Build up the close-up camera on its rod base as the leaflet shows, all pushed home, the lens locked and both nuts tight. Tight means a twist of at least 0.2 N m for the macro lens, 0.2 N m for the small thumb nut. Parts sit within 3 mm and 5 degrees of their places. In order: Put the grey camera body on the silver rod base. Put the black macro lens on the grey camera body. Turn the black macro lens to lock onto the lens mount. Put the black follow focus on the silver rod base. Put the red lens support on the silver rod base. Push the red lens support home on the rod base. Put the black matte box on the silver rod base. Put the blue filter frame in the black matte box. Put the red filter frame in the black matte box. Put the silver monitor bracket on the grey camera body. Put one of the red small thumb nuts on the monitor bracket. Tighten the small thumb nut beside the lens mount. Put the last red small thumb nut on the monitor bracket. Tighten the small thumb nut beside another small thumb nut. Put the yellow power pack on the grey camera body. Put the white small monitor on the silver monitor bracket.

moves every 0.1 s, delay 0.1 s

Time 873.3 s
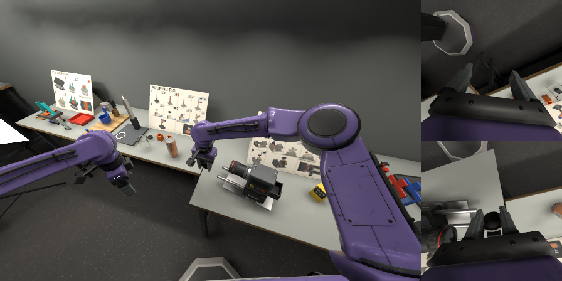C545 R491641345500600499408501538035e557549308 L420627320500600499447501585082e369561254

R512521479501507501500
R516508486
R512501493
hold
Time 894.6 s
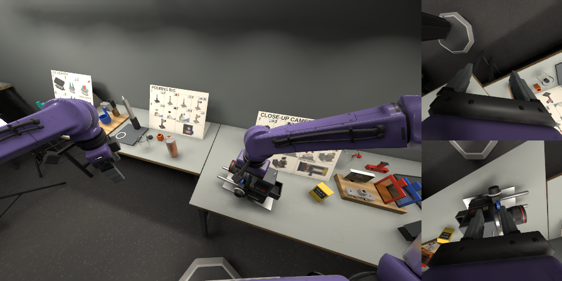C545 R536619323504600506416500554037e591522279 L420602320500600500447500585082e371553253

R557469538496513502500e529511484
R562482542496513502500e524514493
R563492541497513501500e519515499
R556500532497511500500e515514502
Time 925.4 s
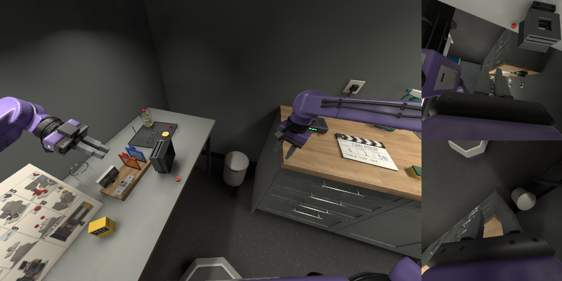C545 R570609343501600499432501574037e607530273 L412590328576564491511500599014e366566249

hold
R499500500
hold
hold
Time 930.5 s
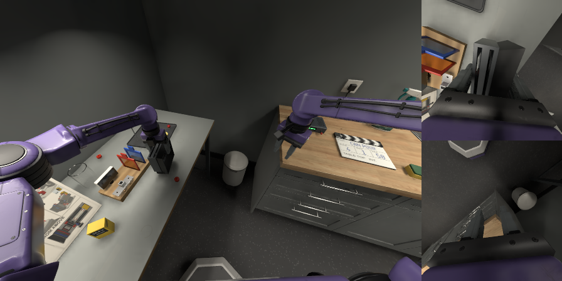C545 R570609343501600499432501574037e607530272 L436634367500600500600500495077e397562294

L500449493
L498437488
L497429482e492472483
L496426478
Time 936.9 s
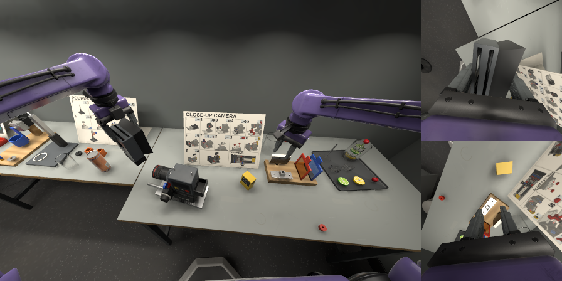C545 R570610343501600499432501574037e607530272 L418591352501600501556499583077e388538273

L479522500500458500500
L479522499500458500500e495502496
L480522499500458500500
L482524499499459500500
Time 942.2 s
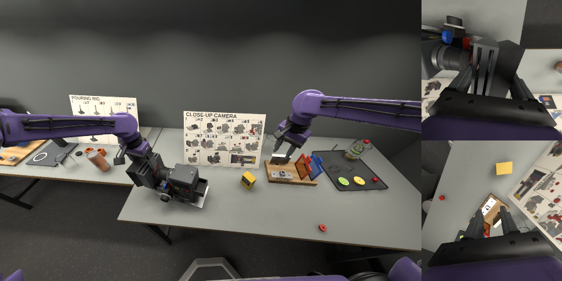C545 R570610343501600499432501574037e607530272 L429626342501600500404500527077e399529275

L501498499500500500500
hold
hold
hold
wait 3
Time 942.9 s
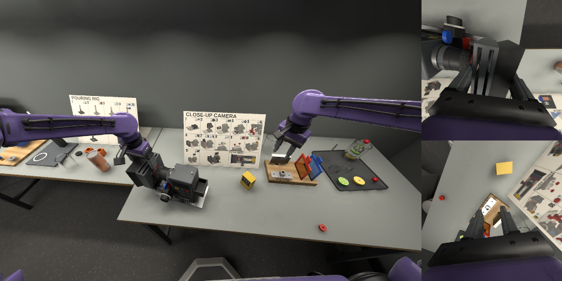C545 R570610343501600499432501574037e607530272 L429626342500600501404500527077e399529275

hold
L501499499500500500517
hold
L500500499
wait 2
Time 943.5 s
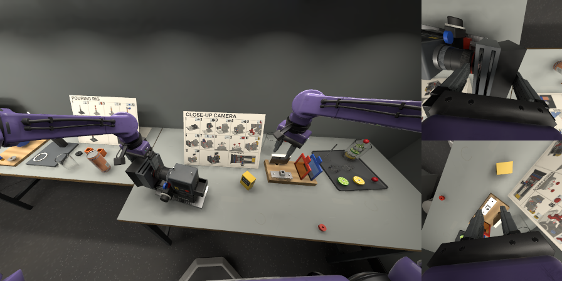C545 R570610343501600499432501574037e607530273 L429626342500600501404500527094e399529275

hold
hold
hold
R513500502500496500493 L501494500
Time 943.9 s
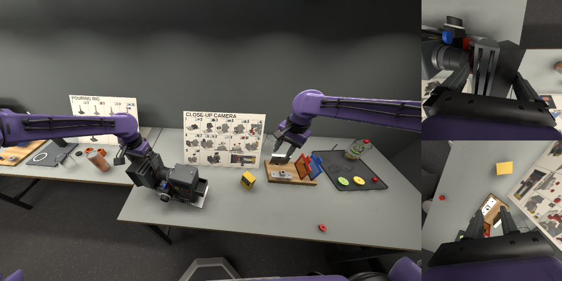C545 R570610343501600499432501574037e607530273 L429626342500600501404500527094e399529275

R527501505500491501500 L501487499500500499500
R547503510500485501500e524522492 L501476500
R562504512500481501500e528528491 L500468499500501500500
R571507513500478501500e527532492 L492466496500507501500
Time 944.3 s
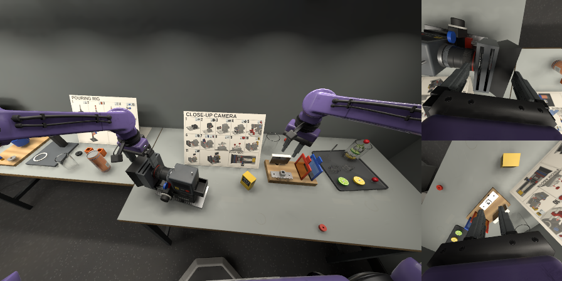C545 R581610346500600499424500565030e611533271 L429621342501600501404501527094e399528273

R573508513500477501500e523531493 L483470491499514501500
R572510513501476501500 L475479489499516500500
R570511513501476501500 L474486489499514500500
R569518513501476500500 L481493493
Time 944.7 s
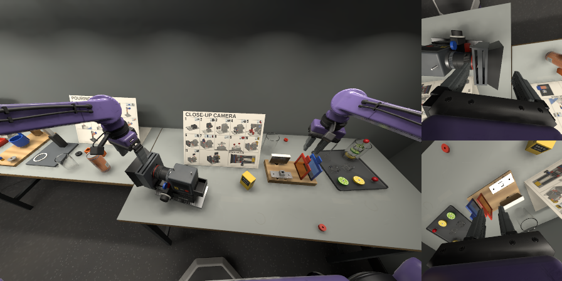C545 R606613351497600500408498540030e620545269 L423610339501600500409500542094e394526266

R565525512501477500500
R549532509501480500500 L499500499
R530532506501485500500e503518507
R512522503501491500500e503514504
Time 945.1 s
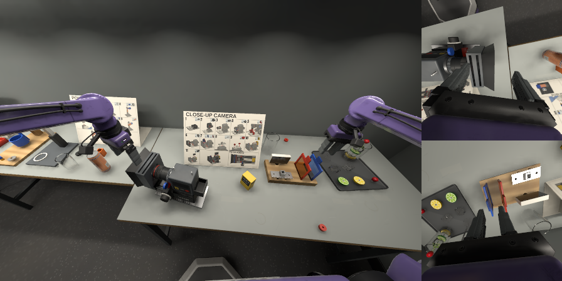C545 R627622354496600499401496514030e622553271 L420609337500600500411500546094e391527263

R503509501e502507501
L498500499500501500500
hold
hold
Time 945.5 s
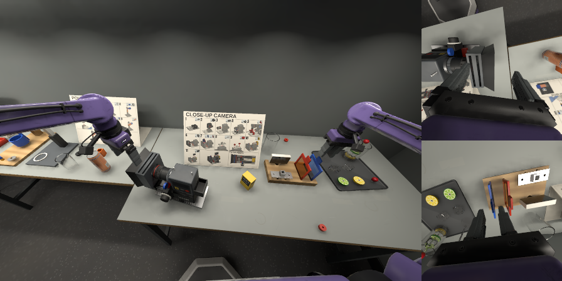C545 R629626355496600500400496508030e623556273 L420609337500600500411500546094e392527263

hold
hold
hold
L499501500
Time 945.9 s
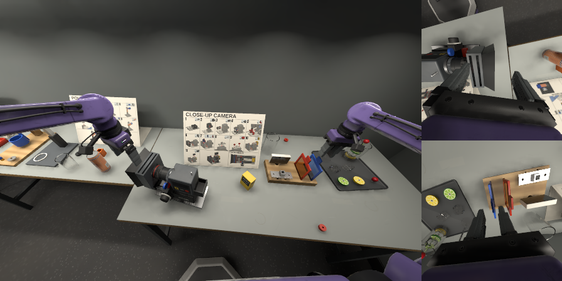C545 R629626355496600500400496508030e623556272 L420609337500600500412500547094e391527263

hold
hold
hold
R499509501
R498518501
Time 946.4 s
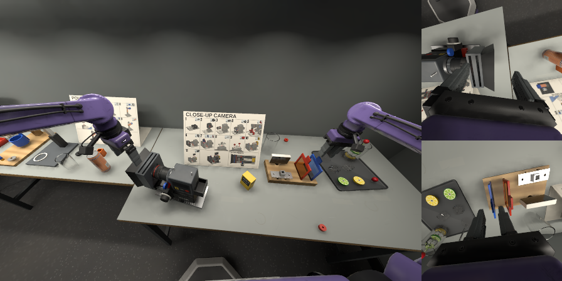C545 R629626355496600500400496508030e623556272 L420610337500600500412500547094e391527263

R498526501500499499500
R499528501
R499524500
R499517500
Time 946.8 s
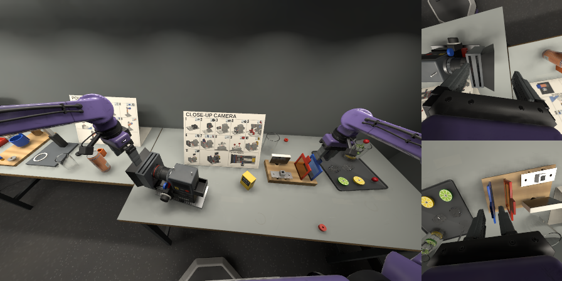C545 R629634355497600500400497508030e622558274 L420610337500600500412500547094e391527263

R499508500
R500503500
R500500500
hold
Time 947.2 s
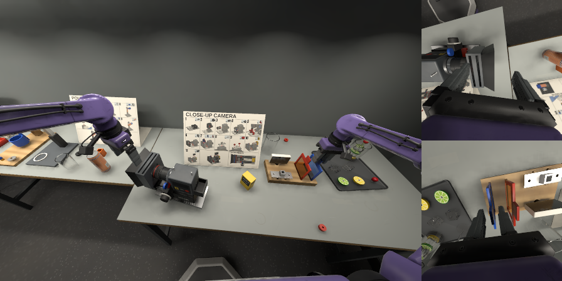C545 R629639355497600500400497508030e622559275 L420610337500600500412500547094e391527263

R500500500500500500470
hold
hold
hold
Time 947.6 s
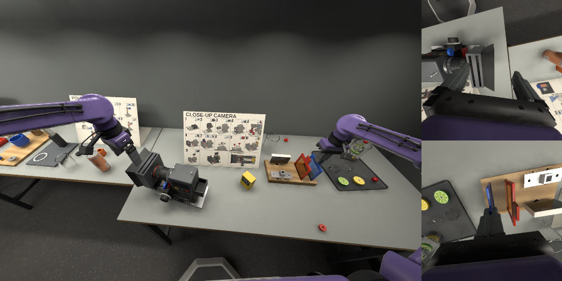C545 R629639355497600500400497508004e622559275 L420610337500600500412500547094e391527263

R500500500500500500500
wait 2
R501494500
R501487500
R501476500
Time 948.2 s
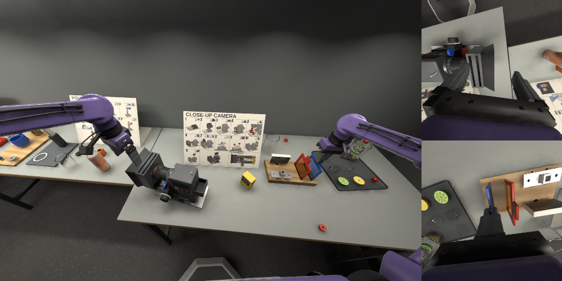C545 R629638355496600500400496508004e622559275 L420610337500600500412500547094e391527263

R501467499
R500457498e501489491
R497450496e501488491
R493442495e500485490
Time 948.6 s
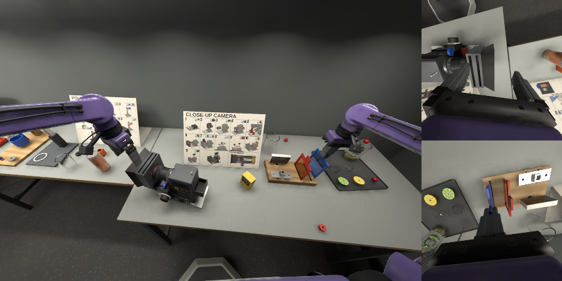C545 R629625355497600500400497508004e622556273 L420610337500600500412500547094e391527263

R488436495e497481491
R483433494
R479432493
R477433491
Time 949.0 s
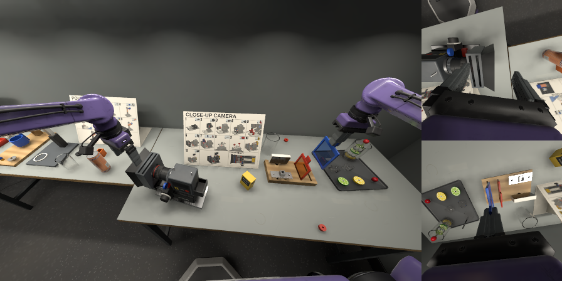C545 R624603353497600501400497508004e622550269 L420610337500600500412500547094e391527263

R475434488
R474436485e488474491
R473438483e488475490
R477449483
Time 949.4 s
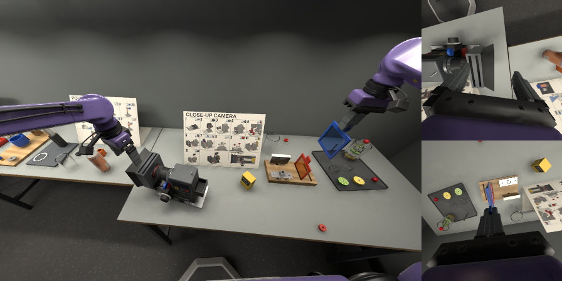C545 R616579349497600501400497508004e618539266 L420610337500600500412500547094e391527263

R482461486
R489478491 L500500500
hold
hold
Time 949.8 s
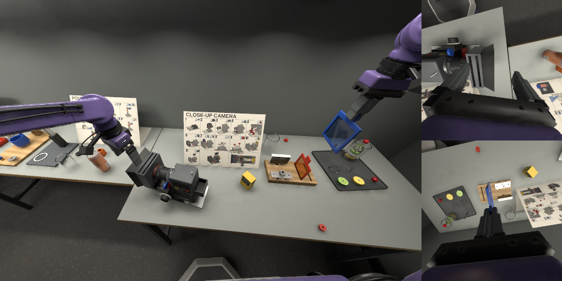C545 R610566344497600500400497508004e615533263 L420610337500600500412500547094e391527264

hold
hold
B500500501
B500500506
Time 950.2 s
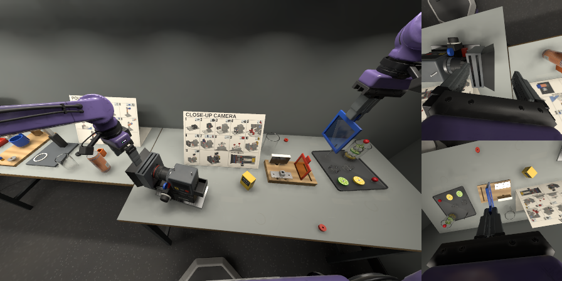C545 R610566344497600500400497508004e614532263 L420610337500600500412500547094e391527263

B499500517
B498500530
R498499501 L498500499 B498500542
L497500499500499500500 B497500552
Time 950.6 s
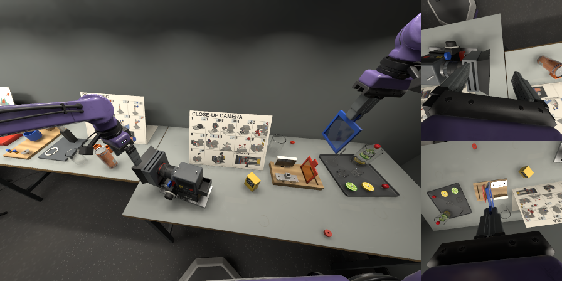C545 R610566344497600500400497508004e614532261 L419610337500600500412500547094e391527265

R497499501 B497500561
B496500568
B496500574
R499499500 L500500499 B496500578
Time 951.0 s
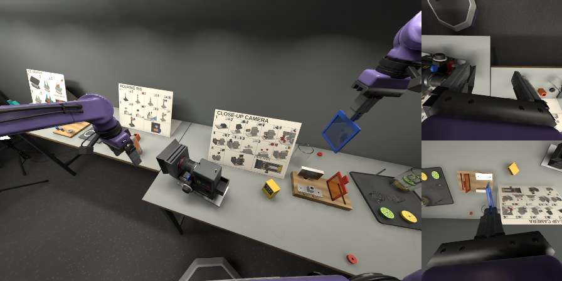C545 R610566344497600500400497508004e615532260 L419610337500600500411500546094e393527266

B496500579
L499500499 B496500579
B496500577
B496500572
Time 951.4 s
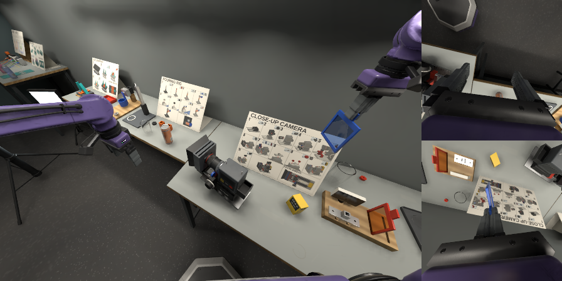C545 R609566345497600500400497508004e615532260 L419610337500600500411500546094e393527266

B496500566
B497500558
R501500499 B497500548
R501500499 B498500537
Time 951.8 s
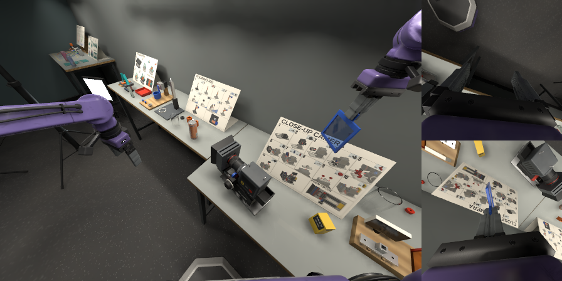C545 R609566345497600500400497508004e615532262 L419610337500600500411500546094e392527265

R502500499 L502500501 B499500526
R502500499 B499500513
R503500499
L502499500
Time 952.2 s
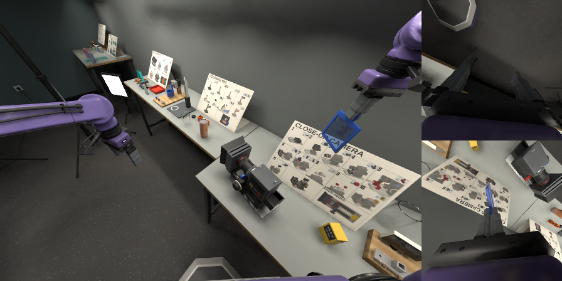C545 R610566344497600500400497508004e614532263 L420610337500600500411500546094e392527263

hold
hold
hold
R497499501500499500500
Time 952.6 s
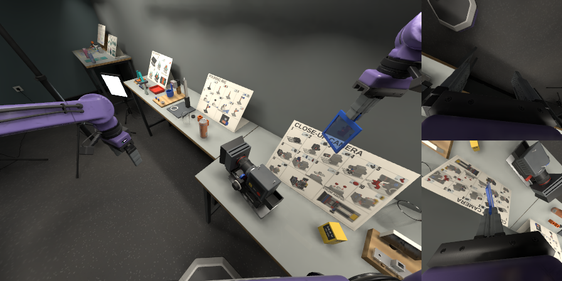C545 R610566344497600500400497508004e614532263 L420610337500600500411500546094e391527264

R488500503500491500500
R476501506501482500500
R458502510501469499500
R444502514501459499500
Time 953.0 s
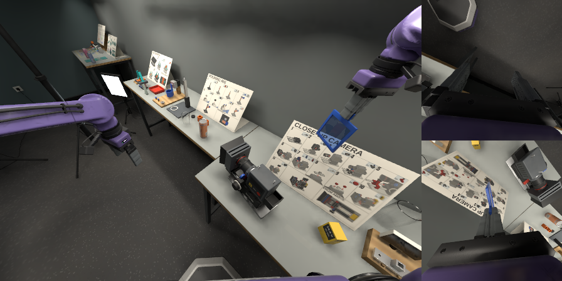C545 R604566346497600500400497494004e613532264 L420610337500600500411500546094e391527264

R435503516501453499500e486499525
R432504517501452500500e484501528
R432505516501451500500e482502530
R433506515501451500500e478502531
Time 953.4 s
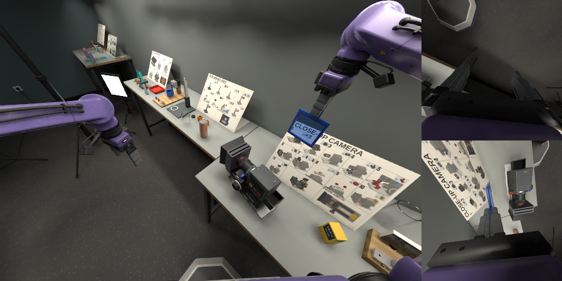C545 R582568351499600500420499440004e609531272 L420610337500600500411500546094e392527263

R433507514501451500500
R433509514501451500500
R432511513501451500500
R434514512501451500500e470511532
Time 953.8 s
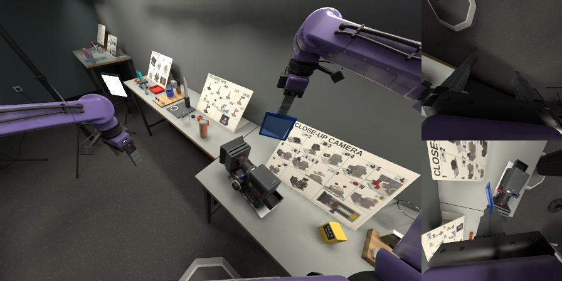C545 R558571357500600499469499405004e599532283 L420610337500600500411500546094e392527264

R437520511501451500500e471516532
R443527511501452500500e474520531
R457533508501457500500e482522526
R472535506501465500500
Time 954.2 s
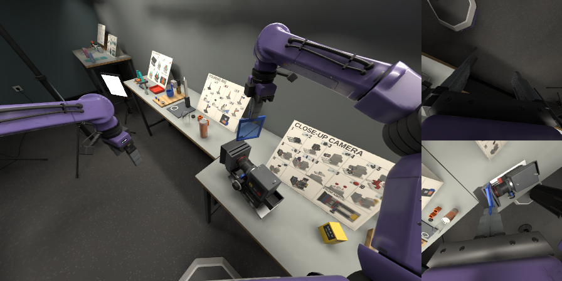C545 R536578361501600500530500404004e589537295 L420610337500600500411500546094e392527263

R487531503500478501500
R495523501500490501500
R500513500
hold
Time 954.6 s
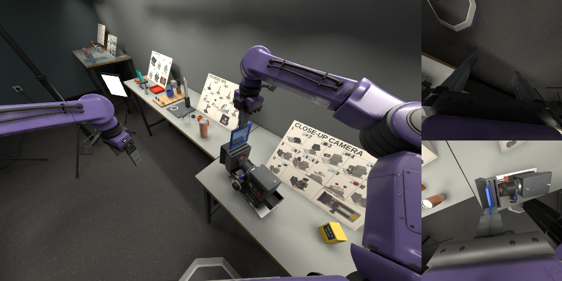C545 R530589362500600500553500415004e587543300 L420610337500600500411500546094e392527263

R500501499
hold
hold
R501500500
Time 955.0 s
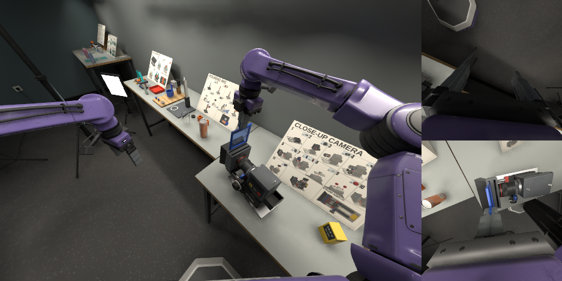C545 R530590362500600500553500415004e587544300 L420610337500600500411500546094e392527263

R501502500
R500504500500499500500
R500506500
R500506500
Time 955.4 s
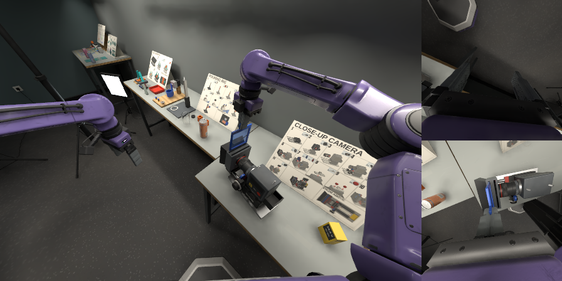C545 R530591362500600500553500415004e587544300 L420610337500600500411500546094e392527263

R500505500
R500504500
R500504500
R500505500
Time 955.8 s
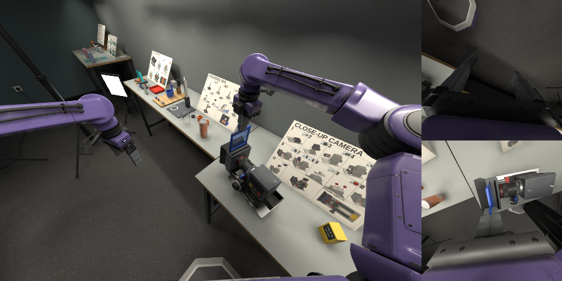C545 R530593362500600500554500416004e588545301 L420610337500600500411500546094e392527263

R500505500
R501505500
hold
hold
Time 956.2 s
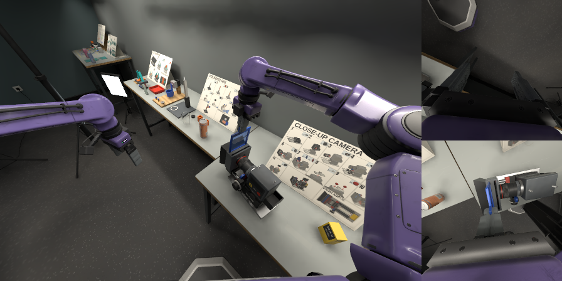C545 R530595362500600500554500416004e588545301 L420610337500600500411500546094e392527263

hold
R499507499
R499515499
R500525500
R501530500e506515504
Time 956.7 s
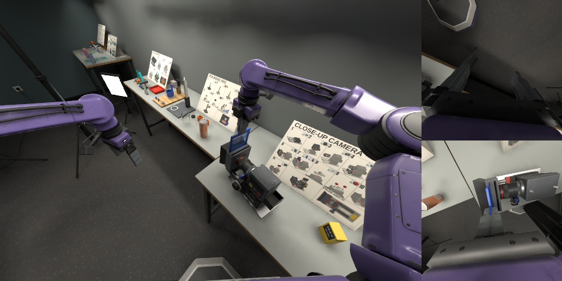C545 R530597362500600500554500416004e588546301 L420610337500600500411500546094e392527264

R500532500e505517505
R500533499e504516505
R500532500e503514504
R500530499e503513503
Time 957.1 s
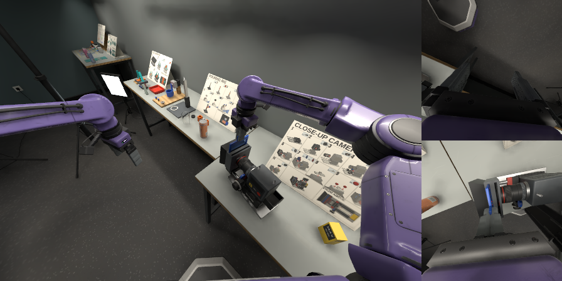C545 R530608362500600500554500416004e590552303 L420610337500600500411500546094e392527263

R500524500e502511503
R500518500e501508502
R500511500e501505501
R500508499
